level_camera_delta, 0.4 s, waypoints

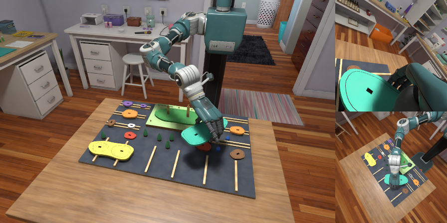R 160 528 573, 8 99 -10, 63 -13 -77, 80, tips 17 -23 117, 22 73 127, 3 71 127, -14 72 123, -29 111 97. Camera 667, 0 60 80, 100 0 0

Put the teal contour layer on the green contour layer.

R480501546500447500485t497505502i500496499m500492498r500497499l500500500
